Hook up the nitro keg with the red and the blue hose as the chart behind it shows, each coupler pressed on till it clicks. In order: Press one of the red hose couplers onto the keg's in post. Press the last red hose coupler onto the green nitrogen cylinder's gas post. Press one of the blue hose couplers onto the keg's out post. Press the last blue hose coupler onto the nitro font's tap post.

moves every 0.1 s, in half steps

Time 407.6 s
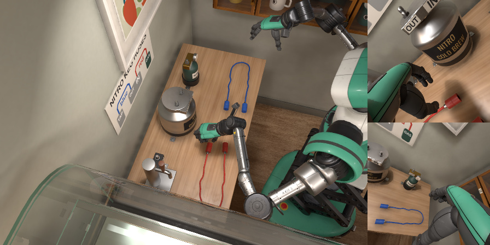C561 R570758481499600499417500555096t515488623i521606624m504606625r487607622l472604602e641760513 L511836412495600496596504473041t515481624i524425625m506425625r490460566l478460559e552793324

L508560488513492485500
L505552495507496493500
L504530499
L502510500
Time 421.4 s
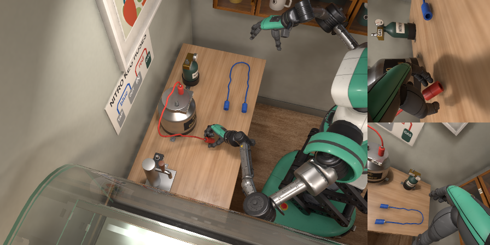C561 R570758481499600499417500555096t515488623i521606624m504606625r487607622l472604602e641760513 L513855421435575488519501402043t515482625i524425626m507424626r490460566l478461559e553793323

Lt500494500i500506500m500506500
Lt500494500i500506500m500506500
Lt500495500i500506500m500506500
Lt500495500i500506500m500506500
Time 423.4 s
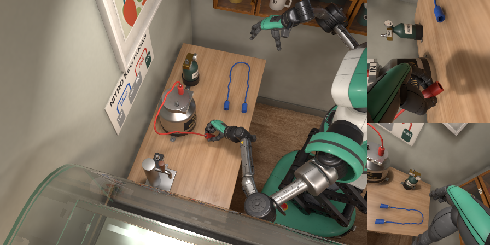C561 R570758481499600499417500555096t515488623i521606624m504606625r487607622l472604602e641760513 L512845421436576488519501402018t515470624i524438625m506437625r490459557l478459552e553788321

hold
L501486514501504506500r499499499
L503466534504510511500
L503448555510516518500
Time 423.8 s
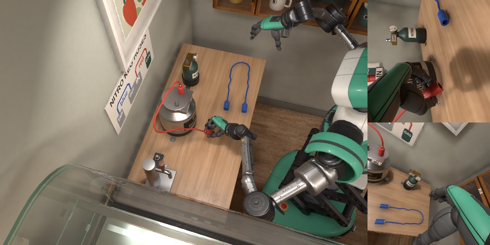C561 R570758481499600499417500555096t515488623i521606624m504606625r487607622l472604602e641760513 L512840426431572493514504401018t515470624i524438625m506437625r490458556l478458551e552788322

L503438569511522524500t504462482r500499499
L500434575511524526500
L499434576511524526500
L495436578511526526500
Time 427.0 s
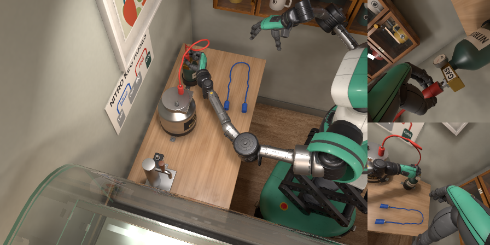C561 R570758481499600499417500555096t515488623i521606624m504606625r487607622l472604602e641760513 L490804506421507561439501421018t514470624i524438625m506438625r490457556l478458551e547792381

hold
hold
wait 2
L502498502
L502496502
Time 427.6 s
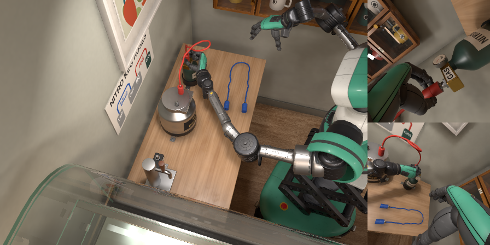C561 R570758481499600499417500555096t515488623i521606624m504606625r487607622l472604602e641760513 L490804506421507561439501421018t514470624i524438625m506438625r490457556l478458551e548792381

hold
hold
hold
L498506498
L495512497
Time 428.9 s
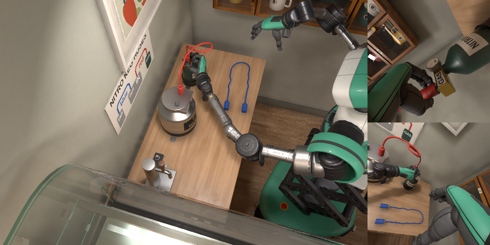C561 R571758480499600500417499555096t515488623i521606624m504606625r487607622l472604602e641760513 L489809506421506561439502421016t507469623i524438625m505437626r490457556l478458551e550798384

L498520498
L498510498
L500502498
L502494498
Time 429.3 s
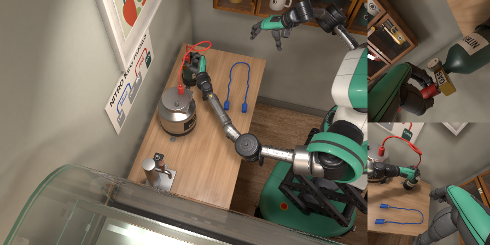C561 R570758481499600499417500555096t515488623i521606624m504606625r487607622l472604602e641760513 L489809506421507561439501421016t509469623i524438626m506437626r490457556l478458551e549796383

L502494498498500498500t510463483i496520492
hold
hold
hold
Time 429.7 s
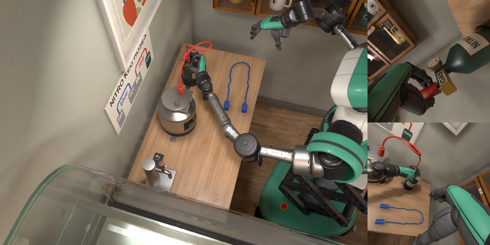C561 R570758481499600499417500555096t515488623i521606624m504606625r487607622l472604602e641760513 L489808506421508561439501421017t510469623i523437626m506437626r490457556l478458551e549795382

L502498500t506471489i498516494m499515493
L506498497t502490497i500506498m500505498
L521496484t500501500i500499500m500499500
L542494465502500500500t500501500i499499500m500499500
L560494441506500499500t499501499i499499499m500499499
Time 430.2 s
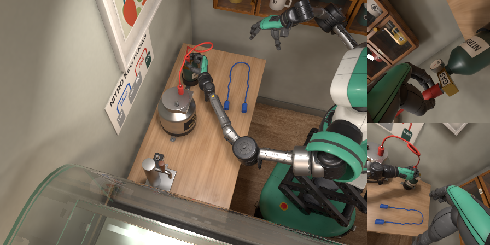C561 R570758481499600499417500555096t515488623i521606624m504606625r487607622l472604602e641760513 L493808503421508561439501421021t510471624i523436626m506435626r490457556l478458551e547795376

L565494424511498496500t500502500i500498500m500498500r500501501l500500501
L557498417519496492500t503508501i500492500m500492500r500502503l500502504
L549500415522496490500t504510501i500490500m500490500r500503505l500501503
L540500411526494489500t504508501i500492500r500502506l501502505
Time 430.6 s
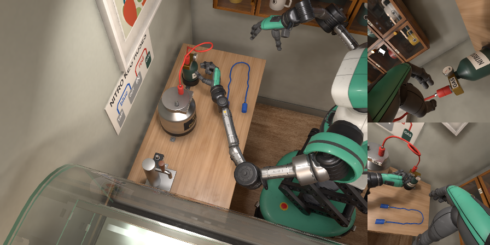C561 R570758481499600499417500555096t515488623i521606624m504606625r487607622l472604602e641760513 L506807486420505560441514420034t512477624i523429626m506429626r490459559l478460554e550808356

L539498407529494490500r500500504l501500503
L540500403529492490500r500500502l500500503
L540500403529492490500r500500502l500500502
L538500403530492488500t501500500r500500502
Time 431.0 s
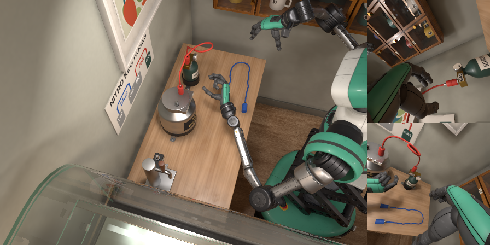C561 R570758481499600499417500555096t515488623i521606624m504606625r487607622l472604602e641760513 L513806468418501557446533422042t514482625i523425626m506425626r490460563l478460557e567827340

L534502404528492488500r500500502
L536502405529492490500r500500502l501500501
L541502406529492490500
L541504408528492488500
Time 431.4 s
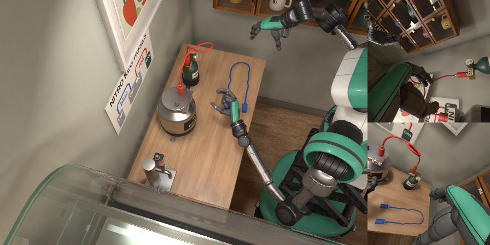C561 R570758481499600499417500555096t515488623i521606624m504606625r487607622l472604602e641760513 L523806445415496553454555430042t515482625i523425626m506425626r490460566l479460559e595840333

L538504411526492489500l500501501e650524505
L530504425523492491500e627512512
L523504442517494495500e591500509
L512502469511496496500e550498505
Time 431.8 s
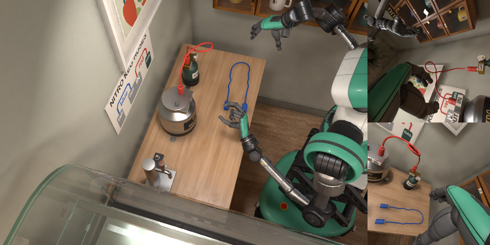C561 R570758481499600499417500555096t515488623i521606624m504606625r487607622l472604602e641760513 L530807429413493549460568439042t515482625i523425626m506425626r490460566l479461560e620843333

L504500489
hold
hold
hold
hold
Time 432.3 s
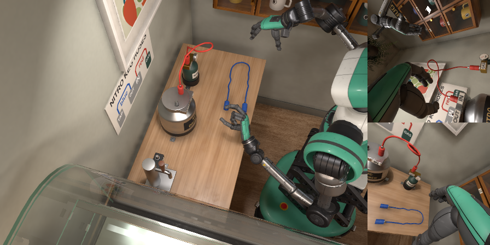C561 R570758481499600499417500555096t515488623i521606624m504606625r487607622l472604602e641760513 L530807428412493548462570440042t515482625i523425626m506425626r490460566l479461560e622842333

L500502500
hold
L500502500
hold
hold
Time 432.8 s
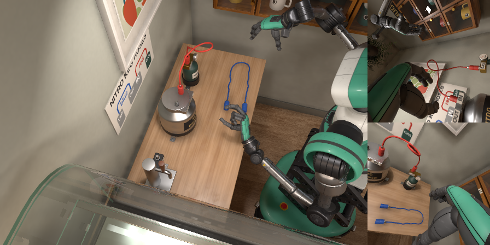C561 R570758481499600499417500555096t515488623i521606624m504606625r487607622l472604602e641760513 L530807428412493548462570440042t515482625i523425626m506425626r490460566l479461560e623842333

hold
B501501504
B503506516
B505513532
B507519548
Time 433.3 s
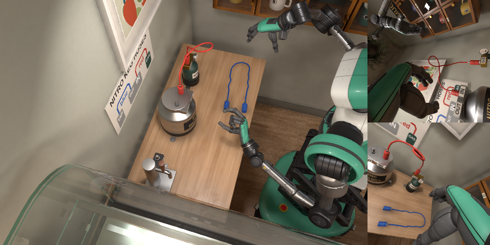C561 R564758476499600499414500551096t515488623i521606624m504606625r487607622l472604602e633760510 L527807420410493543465570438042t515482625i523425626m506425626r490460566l479461560e623842330

B509524559
B510527565
B510527567
B509524563
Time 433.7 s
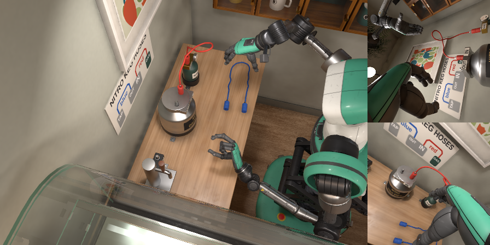C561 R541758449500600499406500534096t515488623i521606624m504606625r487607622l472604602e603760497 L515807388404493526477570433042t515482625i523425626m506425626r490460566l479461560e627842318

B508521554
B506516540
B504509524
hold
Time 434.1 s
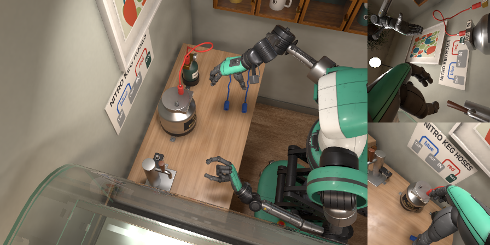C561 R529758429500600500403500522096t515488623i521606624m504606625r487607622l472604602e585760485 L511807365401493514485570430042t515482625i523425626m506425626r490460566l479461560e631842310

hold
hold
hold
hold
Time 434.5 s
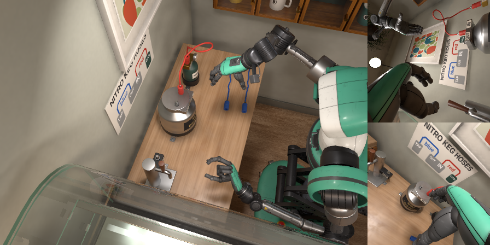C561 R530758430499600499402500522096t515488623i521606624m504606625r487607622l472604602e585760485 L511807366401493514485570430042t515482625i523425626m506425626r490460566l479461560e631842310

hold
hold
hold
hold
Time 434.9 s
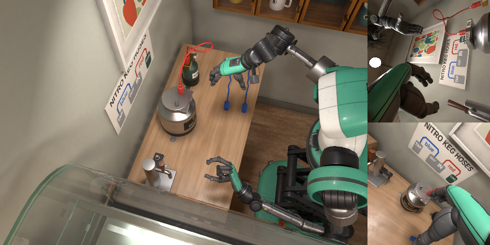C561 R530758430499600499402500522096t515488623i521606624m504606625r487607622l472604602e585760485 L511807366401493514485570430042t515482625i523425626m506425626r490460566l479461560e631842310

hold
hold
Ri501500500r500494501l500499500
Ri502500500m501500500r500467498l502482507
Rm502500500r502438474l505451500
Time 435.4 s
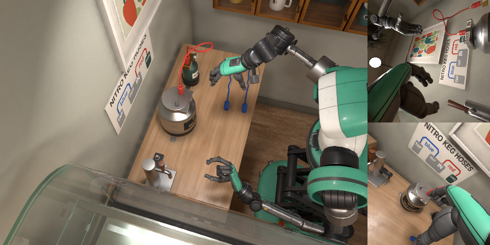C561 R530758430499600499402500522096t515488623i522605624m504606625r487584622l473593607e585760485 L511807366401493514485570430042t515482625i523425626m506425626r490460566l479461560e631842310

Ri502500500r502445453l507438474
Rr503469452l505456455
Rr501493472l503484459
Rr500499491l500499480
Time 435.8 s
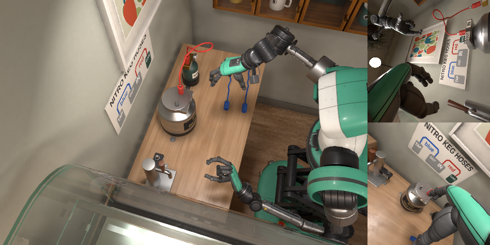C561 R530758430499600499402500522096t515488623i524605624m506606625r490539571l478538564e585760485 L511807366401493514485570430042t515482625i523425626m506425626r490460566l479461560e631842310

Rr500500498
Rr500500498l501500498
R501502496498500498500l501501499
R502506489493498497500r500500498
R503508483487496496500r500500498e503506506
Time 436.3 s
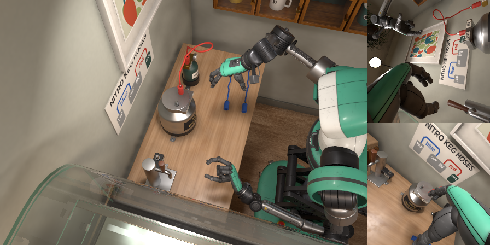C561 R530759428501600497402501522096t515488623i524605624m506606625r490539568l479539560e584760485 L511807366401493514485570430042t515482625i523425626m506425626r490460566l479461560e631842310

R504512477481496496500e508504511
R506514470474496493500r500501499e508506511
R511516461467496490500r500501499e506512509
R515516454461498487500e509514513
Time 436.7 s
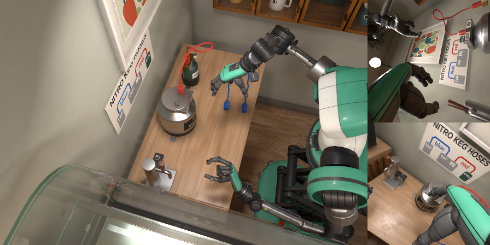C561 R531762421506598479402510518096t515488623i524605624m506606625r490540567l479539560e586762487 L511807366401493514485570430042t515482625i523425626m506425626r490460566l479461560e631842310

R520516447456498482500e509516513
R525510442449498477500e511518514
R533500439443502470500e514520518
R539490437438504463500e516520519
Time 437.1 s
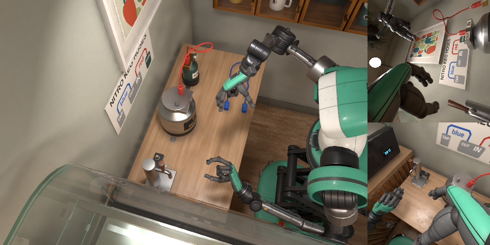C561 R538764407521581446405531510096t515488623i524605624m506606625r490540567l479539560e588766490 L511807366401493514485570430042t515482625i523425626m506425626r490460566l479461560e631842310

R541480439432508456500e518524521
R542464443429510449500e520524520
R539450452425512441500e523526522
R533436463423516431500e522526520
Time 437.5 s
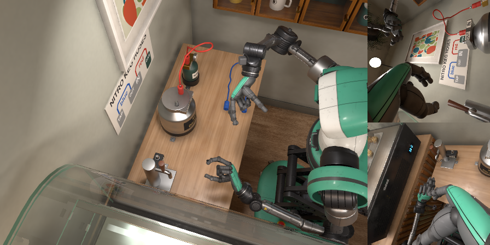C561 R547754393537533413423564491096t515488623i524605624m506606625r490540567l479539560e592770494 L511807366401493514485570430042t515482625i523425626m506425626r490460566l479461560e631842310

R524424475421518420500e525528522
R508412490420518412500e527526521
R488412511420518402500e528526519
R467416529420518393500e530526519
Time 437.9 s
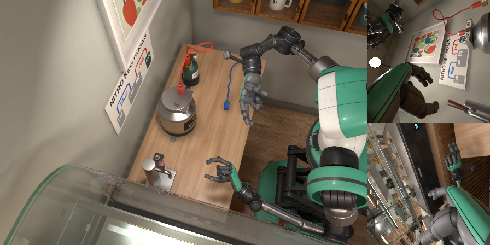C561 R549733390521459411470584454096t515488623i524605624m506606625r490540567l479539560e597775498 L511807366401493514485570430042t515482625i523425626m506425626r490460566l479461560e631843310

R445426543418518384500e530526519
R424446558419518379500e528526517
R413472564424518382500
R411496566428520390500
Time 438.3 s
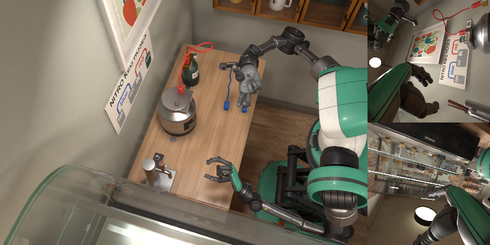C561 R531719403455426449521546414096t515488623i524605624m506606625r490540567l479539560e603779501 L511807366401493514486570430042t515482625i523425626m506425626r490460566l479461560e631843310

R417520565428520394500
R423544566431518397500
R429566565431520399500
R441584563432522403500
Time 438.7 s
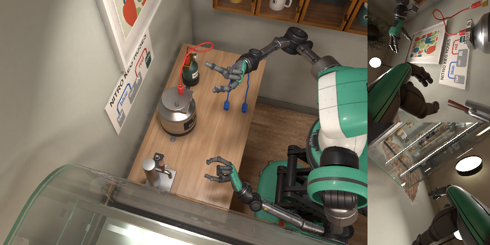C561 R512729419406467489518480404096t515488623i524605624m506606625r490540567l479539560e607782503 L511807366401493514485570430042t515482625i523425626m506425626r490460566l479461560e631843310

R457602559433524407500e518512507
R474612554436526411500
R491616549438528414500
R508622543443530417500e515504505
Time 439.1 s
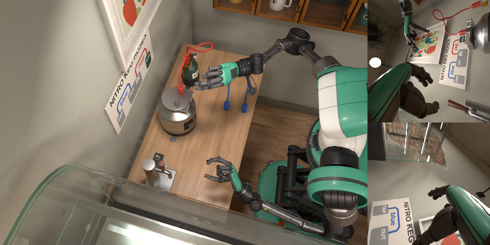C561 R505755431406532507473439426096t515488623i524605624m506606625r490540567l479539560e611785504 L511807366401493514485570430042t515482625i523425626m506425626r490460566l479461560e631842310

R522620539448534423500e516500507
R533614534456536429500e513502506
R541606533461538434500e513502506
R548596536466538439500e513502504
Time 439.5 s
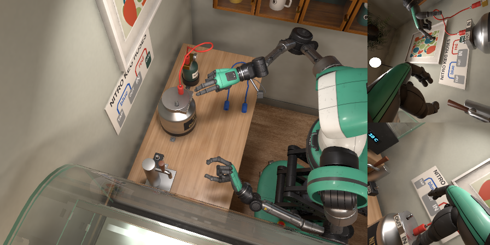C561 R512783440438578508426445461096t515488623i524605624m506606625r490540567l479539560e614785506 L511807366401493514485570430042t515482625i523425626m506425626r490460566l479461560e631843310

R552586537471538445500e513502502
R554576534476538450500e511500502
R552564535481538455500
R551556533486534460500
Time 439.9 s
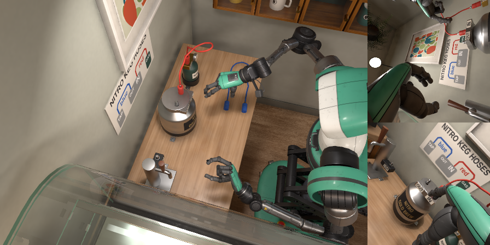C561 R525801447473596503404473494096t515488623i524605624m506606625r490540567l479539560e618786507 L511807366401493514485570430042t515482625i523425626m506425626r490460566l479461560e631842310

R547544530489530465500
R540534525492526471500
R532526520496522478500
R523518516497516484500
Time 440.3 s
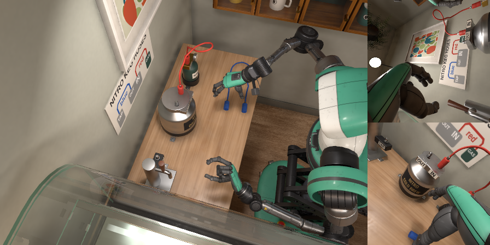C561 R535809453494600500401494515096t515488623i524605624m506606625r490540567l479539560e620785508 L511807366401493514485570430042t515482625i523425626m506425626r490460566l479461560e631842310

R516512509498510488500
R507506505
R502502502
hold
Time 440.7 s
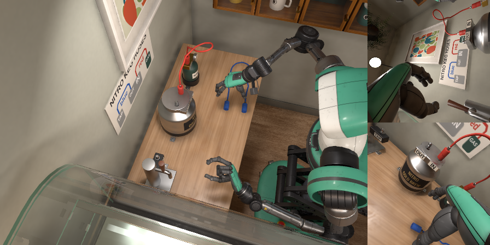C561 R538811454499600499402500519096t515488623i524605624m506606625r490540567l479539560e621785508 L511807366401493514485570430042t515482625i523425626m506425626r490460566l479461560e631842310

hold
R500516510500502498500t500502501i500495501m500498500
R498534521497502494500t500507501i500491501m500492500
R497542527497502494500t500511501i500487501m500488500
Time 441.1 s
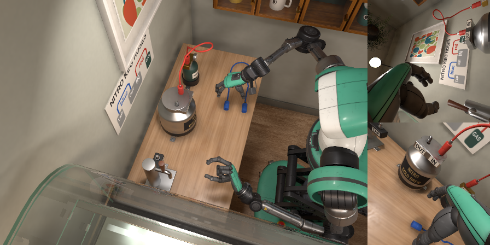C561 R538816457502600498402502520092t515493624i524598626m506601625r490540567l479539560e623786508 L511807366401493514485570430042t515482625i523425626m506425626r490460566l479461560e631842310

R499542529497504494500t500513501i500493500m500488500
R501544528497504494500t500512500i500492500m500488500
R501546528497502494500t500512500i500489500m500488500
R500550533497502496500t500512500i500489500m500488500
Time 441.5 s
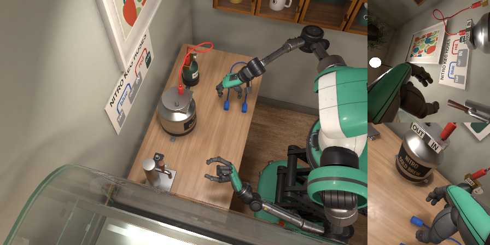C561 R538826463506600495403507522062t515508624i524585626m506585625r490540567l479539560e627786509 L511807366401493514485570430042t515482625i523425626m506425626r490460566l479461560e631842310

R501554536t500512500i500489500m500488500
R500562541503498506500t500504500i500499500m500498500l500500499
R497568539509494513500t501516498i499493499m500493498r500500497l500500498
R499566527508494511500t500501500i500496500m500497500r500500499l500500499
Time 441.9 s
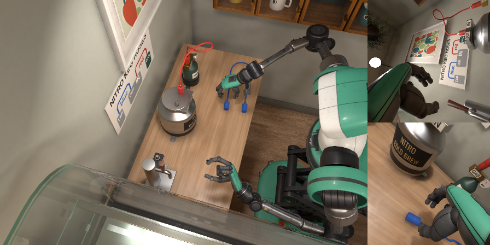C561 R537840471502600499402502520041t516521624i523577625m506576624r490540565l479539559e634786510 L511807366401493514485570430042t515482625i523425626m506425626r490460566l479461560e631842310

R503556514t500506499i500495499m500495499
R501532506501500504500t499496501i500499500m500500501r500500501l500500501
R500510502
hold
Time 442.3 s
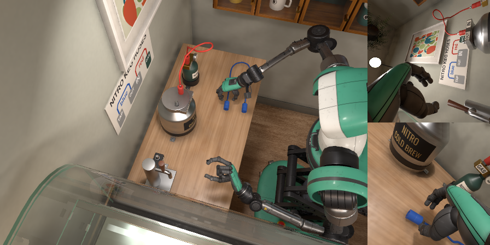C561 R538846473499600499402500519041t515519625i523575625m506575625r490540566l478539559e636787510 L511807366401493514485570430042t515482625i523425626m506425626r490460566l479461560e631842310

Rt500499500
R500502500
R498522500
R498542498
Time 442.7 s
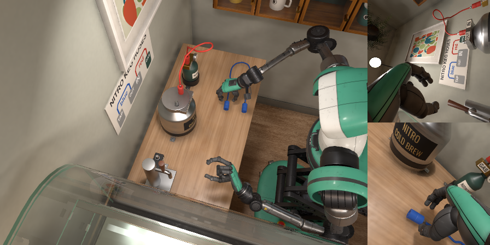C561 R537849473499600499402500520042t515519625i523575625m506575625r490540566l478539559e636788510 L511807366401493514485570430042t515482625i523425626m506425626r490460566l479461560e631842310

R498546498
R498542500
R498536502
R500532502
